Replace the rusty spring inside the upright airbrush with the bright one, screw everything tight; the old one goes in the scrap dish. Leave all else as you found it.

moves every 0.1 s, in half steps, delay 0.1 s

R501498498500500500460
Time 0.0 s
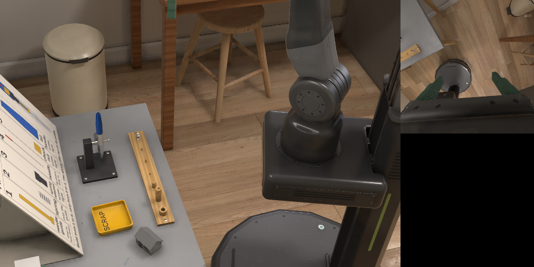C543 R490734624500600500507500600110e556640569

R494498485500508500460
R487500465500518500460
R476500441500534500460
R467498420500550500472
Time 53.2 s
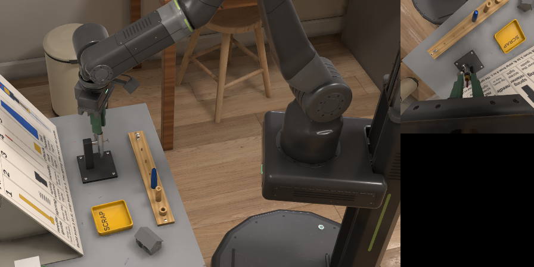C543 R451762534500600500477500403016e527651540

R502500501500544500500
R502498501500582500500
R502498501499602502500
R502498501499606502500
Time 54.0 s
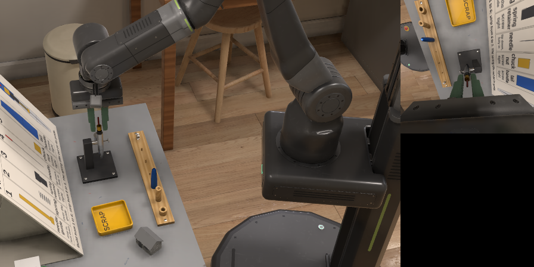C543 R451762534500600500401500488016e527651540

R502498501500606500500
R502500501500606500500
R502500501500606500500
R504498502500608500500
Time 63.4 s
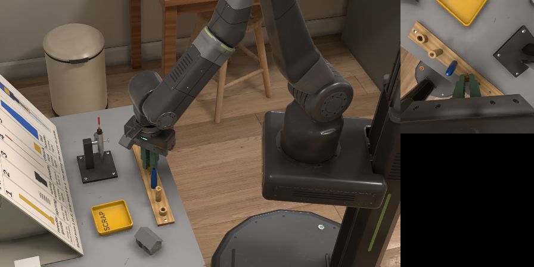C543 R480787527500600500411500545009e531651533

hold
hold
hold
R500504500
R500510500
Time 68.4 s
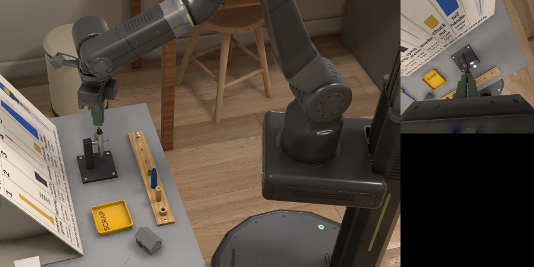C543 R451758534500600500519500598002e529650541

R502460501
R504448502
R502446501
R502444501
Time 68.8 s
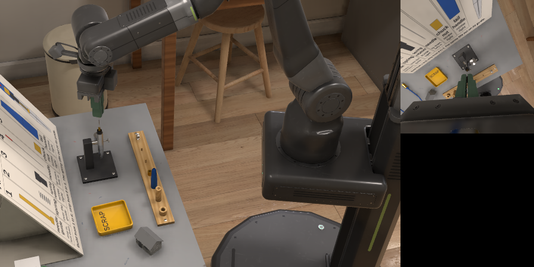C543 R451749534500600500519500598002e532648542

R502446501
R502446501
R502446501
R503448499
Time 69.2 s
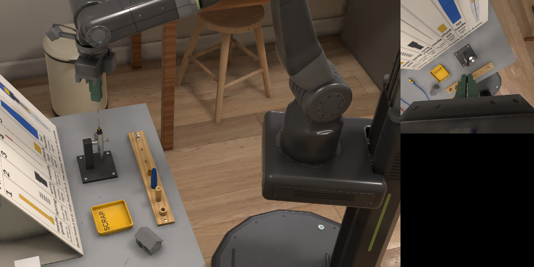C543 R451738534500600500519500598002e536646543

R505454498
R516472491500506500500
R532492479500514500500
R550506464500524500500
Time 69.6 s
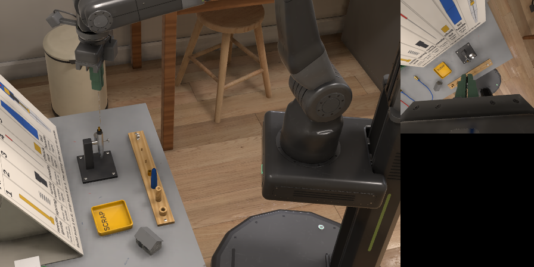C543 R453730532500600500522500597002e540644543

R566512452500534500500
R577520444500544500500
R580524442500550500500
R579530443498552499500
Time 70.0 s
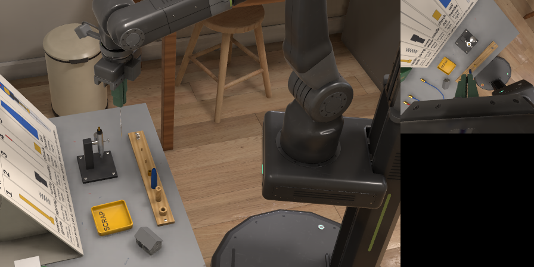C543 R467734522500600501548499588002e549641542

R576538446498552499500
R568544451498548499500
R557546459499542502500
R539548471499532502500
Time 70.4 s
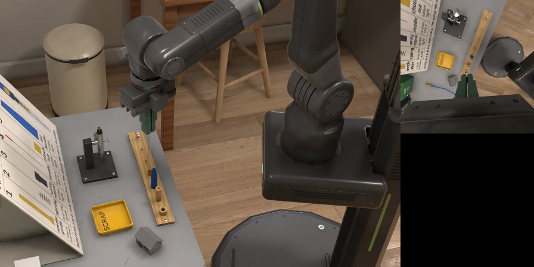C543 R482743510500600500577500564002e557640541

R523548483498522499500
R510538494498512499500
R504526500500506500500
R502512501
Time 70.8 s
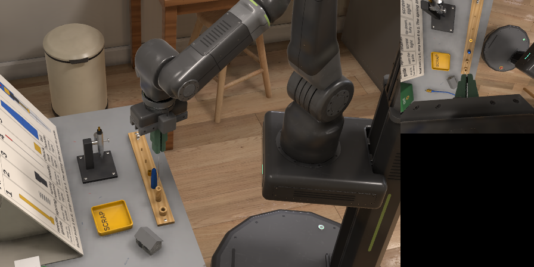C543 R486752507500600500585500553002e556640539

hold
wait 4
R498500504
hold
hold
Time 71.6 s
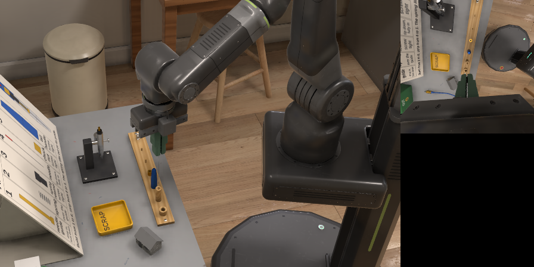C543 R486753507500600500585500552002e555640538

R502498501
hold
R502504501
R502516501
R502524501
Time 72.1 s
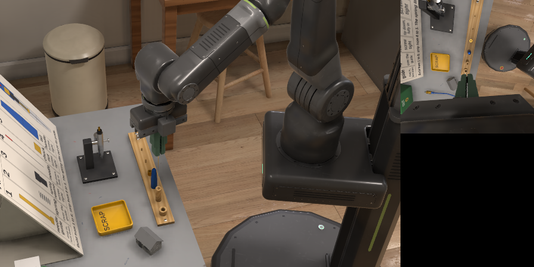C543 R486754507500600500585500552002e555641538

R502526501
R502526501
R502526501
R502522501
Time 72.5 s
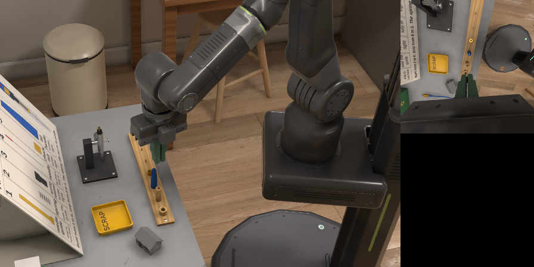C543 R486760507500600500585500552002e552642536

R501518503
R501512503
R502508501
R502504501
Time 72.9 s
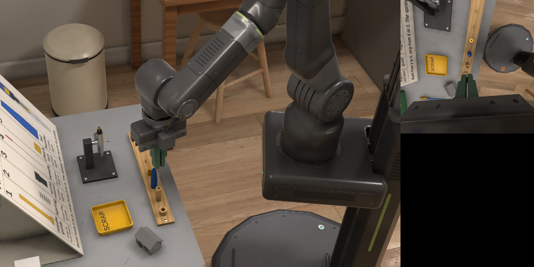C543 R486763507500600500585500552002e550643534

hold
hold
R502500501500500500518
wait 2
R499498502
hold
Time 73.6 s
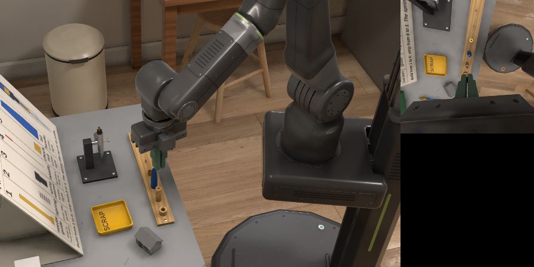C543 R486764507500600500585500552008e550643534

hold
hold
hold
hold
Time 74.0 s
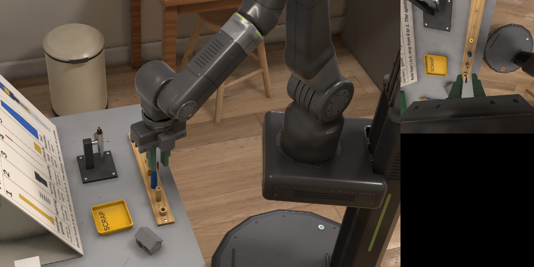C543 R486764507500600500585500552020e549643534

R502488501500506500500
R502476501500514500500
R501470503500518500500
R500470504500518500500
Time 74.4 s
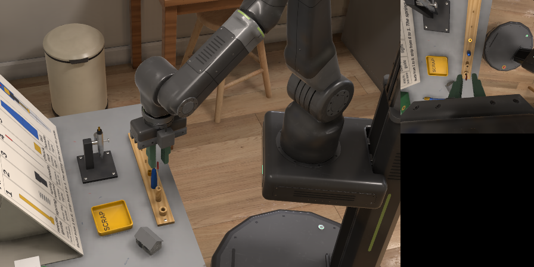C543 R486761507500600500589500547020e551642535

R490472510500522500500
R478478520500528500500
R458484534500544500500
R443488546500560500500
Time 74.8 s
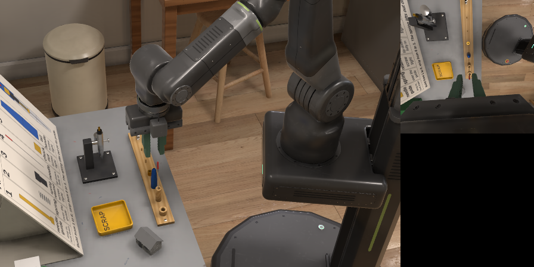C543 R483755510500600500596500529020e552641537

R428494556500576500500
R421498559499584502500
R422502562500584500500
R426506560502580501500
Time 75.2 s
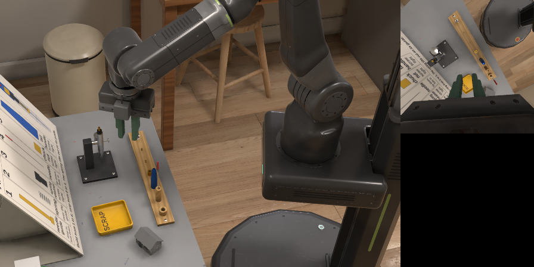C543 R467754522500600499596499472020e543644538

R434510553502570501500
R446512543501558503500
R461516533501544503500
R474520522500530500500
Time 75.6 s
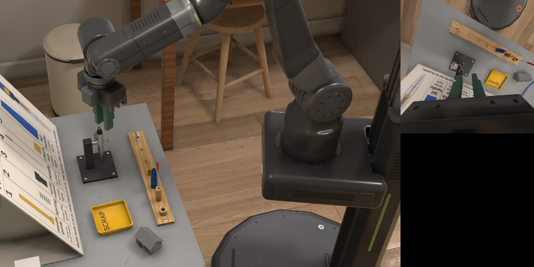C543 R453757532500600500571500430020e532648540

R488524509500524500500
R498528504502520501500
R504526502502516501500
R504520502499512502500
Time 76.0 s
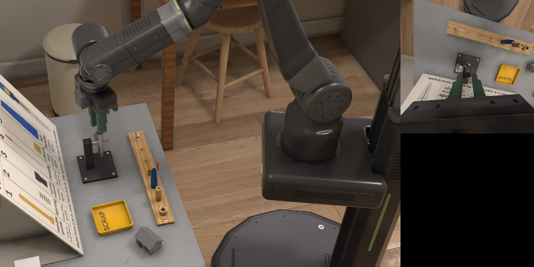C543 R451763534500600500558500419020e527651540

R502510501
R502502501500502500500
hold
hold
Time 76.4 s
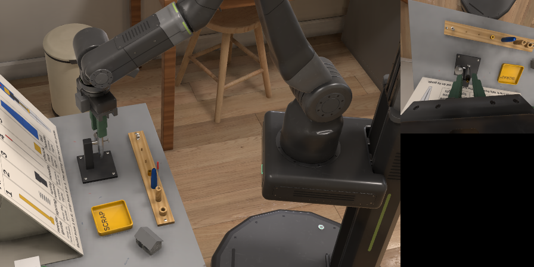C543 R451765534500600500554500416020e526652540

R503498499
R503498499500500500480
hold
hold
hold
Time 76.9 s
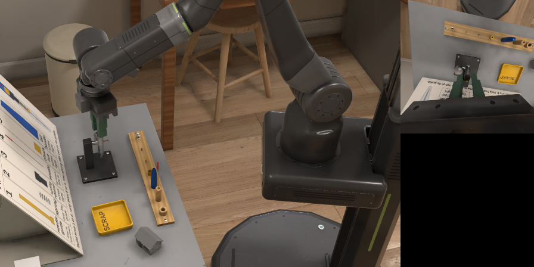C543 R451765534500600500554500416010e526652540

hold
hold
R502498501499454502500
R502498501499408502500
R502498501500390500500
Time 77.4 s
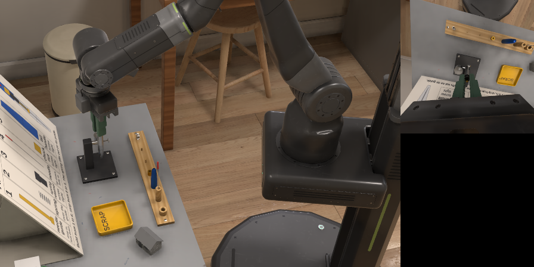C543 R451765534500600500565500424009e526652540

R502498501500388500500
R502498501500388500500
R502498501500388500500
R502498501500388500500
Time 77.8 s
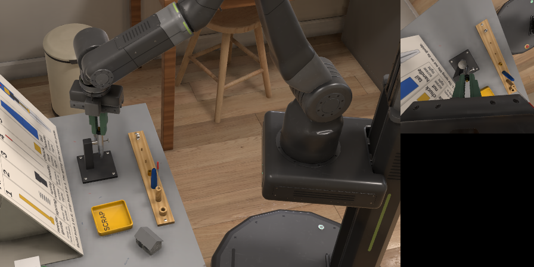C543 R451765534500600500600500496009e526652540

R502498501500388500500
R502498501500388500500
R502498501500388500500
R502498501500388500500
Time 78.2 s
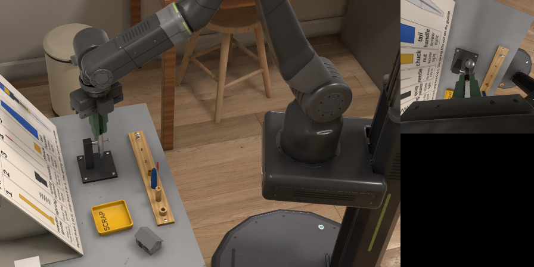C543 R451765534500600500570500571009e526652540

R502498501500388500500
R502498501500388500500
R502498501500388500500
R502498501500388500500
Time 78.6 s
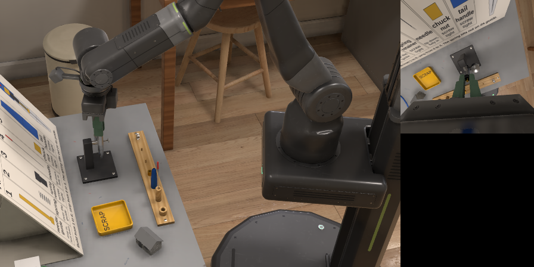C543 R451765534500600500494500600009e526652540

R502498501500388500500
R502498501500388500500
R502498501499388502500
R502498501499388502500
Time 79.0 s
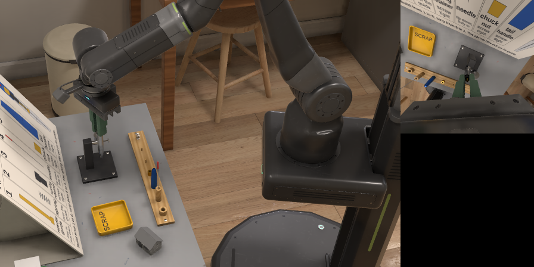C543 R451765534501600500422500563009e526652540

R502498501500388500500
R502498501500388500500
R502498501499388502500
R502498501499388502500
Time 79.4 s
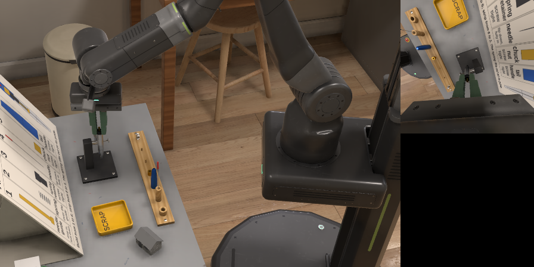C543 R451765534501600500401501485009e526652540

R502498501500396500514
R502498501500434500507
hold
hold
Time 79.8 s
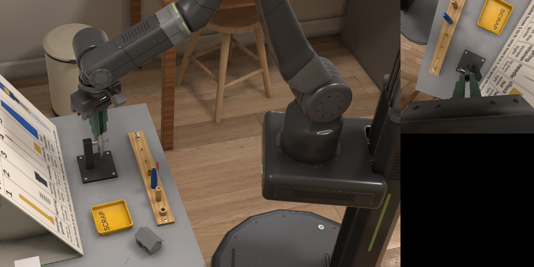C543 R451765534501600500434501425009e526652540

R502498501499508502500
R502498501500544500500
R502498501500584500500
R502500501500602500500
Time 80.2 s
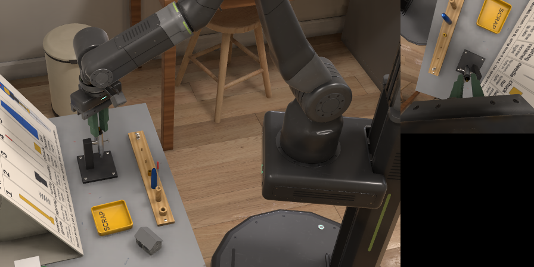C543 R451765534500600500426500433016e526652540

R502498501500606500500
R502498501500606500500
R502498501500606500500
R502498501500608500500
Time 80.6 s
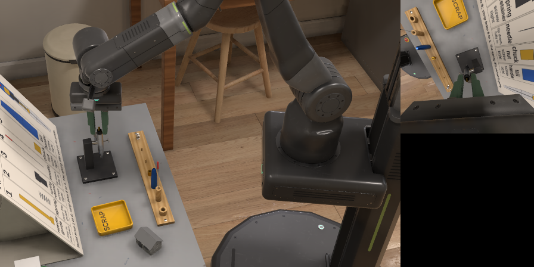C543 R451765534500600500400500504016e526652540

R502498501500608500500
R503498499500606500500
R503500499500606500500
R502500501500606500500
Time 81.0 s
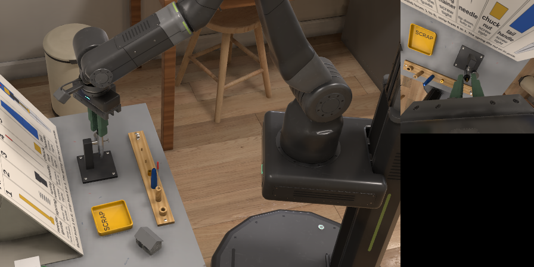C543 R451765534500600500433500575016e526652540

R502498501500606500500
R504498502500606500500
R504498502500608500500
R502498501500608500500
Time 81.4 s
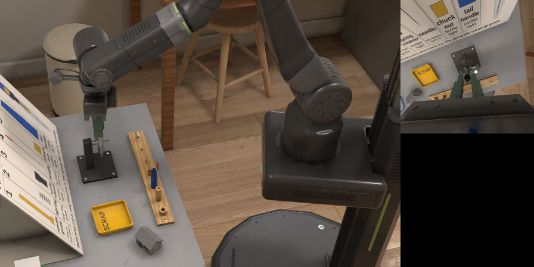C543 R451765534500600500506500600016e526652540

R502498501500606500500
R502498501500606500500
R502498501500606500500
R502500501499606502500
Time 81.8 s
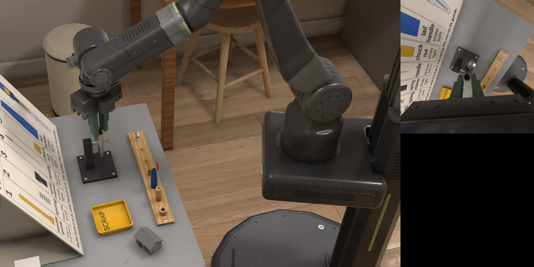C543 R451765534500600500576500565016e526652540

R502500501499606502500
R502498501500608500500
R502498501500608500500
R502498501500606500500
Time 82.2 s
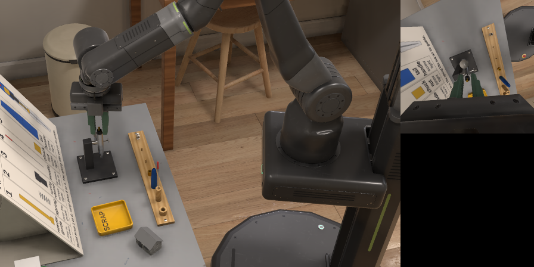C543 R451765534500600500600500492016e526652540

R503498499500598500500
R502498501500562500500
R502498501500524500500
hold
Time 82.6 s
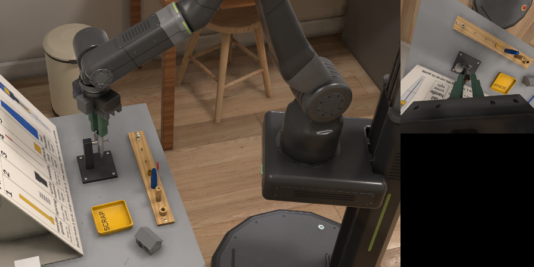C543 R451765534500600500574500433016e526652540

R502500501500500500484
hold
R502498501
hold
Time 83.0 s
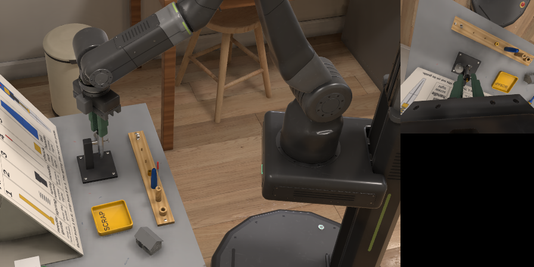C543 R451765534501600500572500431011e526652540

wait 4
R502496501
hold
hold
R503496499499452502500
R503496499499406502500
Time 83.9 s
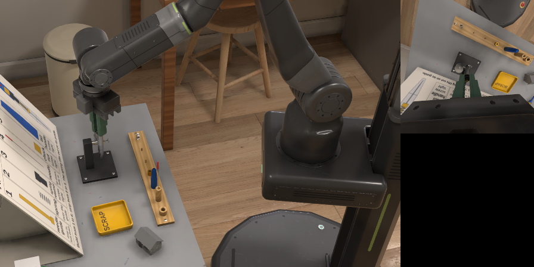C543 R451765534500600500575500434009e526652540

R503496499500390500500
R502496501500390500500
R504496500500388500500
R504496500500388500500
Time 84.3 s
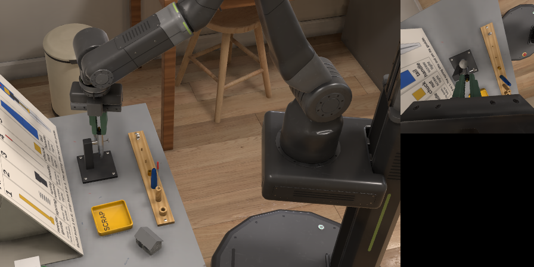C543 R451765534500600500600500509009e526652540

R504496500500388500500
R504496500498388499500
R504496502500388500500
R504496502500388500500
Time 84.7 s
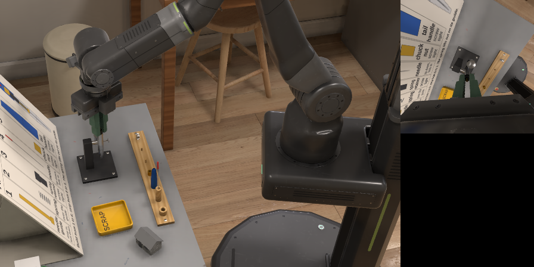C543 R451765534500600500560500580009e526652540

R504496500501388498500
R504496500501388498500
R504496500500388500500
R504496502498388499500
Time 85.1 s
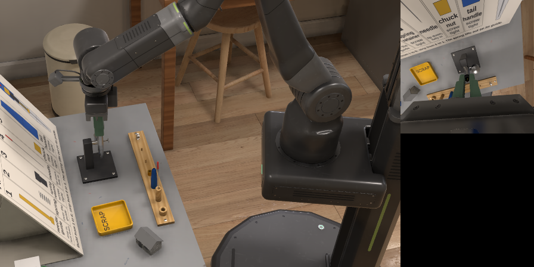C543 R451765534500600500481500598009e526652540

R504496502500388500500
R504496502500388500500
R504496502500388500500
R502496501501388498500
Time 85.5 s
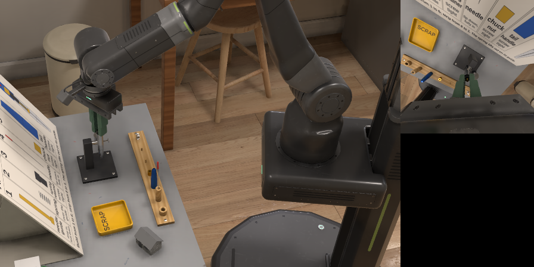C543 R451765534500600500414500552009e526652540

R502496501500388500500
R502496501500388500500
R502496501500388500500
R502496501500388500500
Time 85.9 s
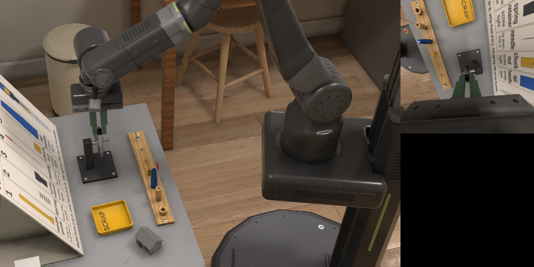C543 R451765534500600500404500472009e526652540

R502496501500388500500
R502496501500396500514
R502496501500436500507
R502496501500476500500
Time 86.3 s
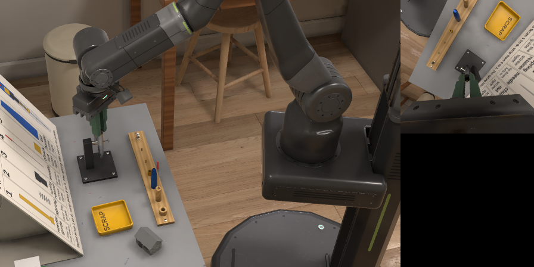C543 R451765534500600500451500413009e526652540

hold
hold
hold
R502500501500508500500
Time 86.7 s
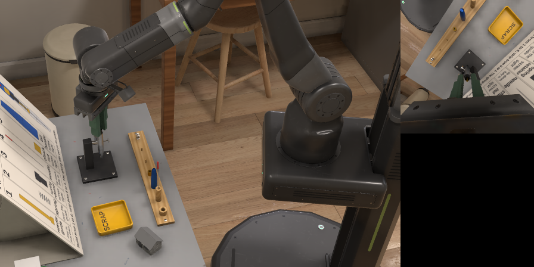C543 R451764534500600500455500411016e526652540

R504500502500544500500
R504498502500584500500
R502498501500604500500
R502498501500606500500
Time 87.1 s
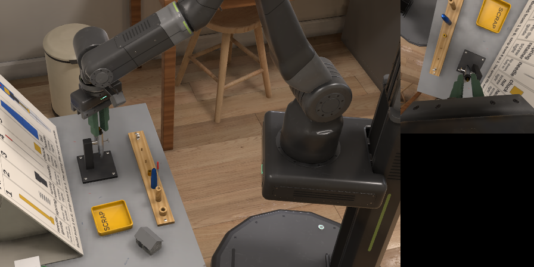C543 R451764534500600500423500437016e526652540

R503498499500606500500
R503498499500606500500
R502498501500608500500
R502500501500608500500
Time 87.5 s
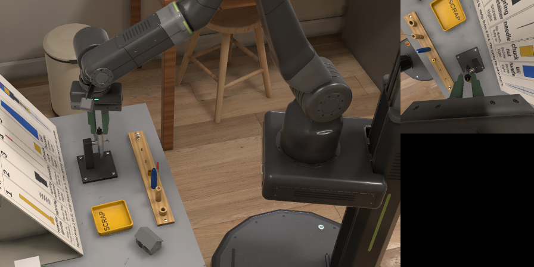C543 R451764534500600500401500511016e526652540

R502498501500606500500
R502498501500606500500
R502498501500606500500
R502500501500606500500
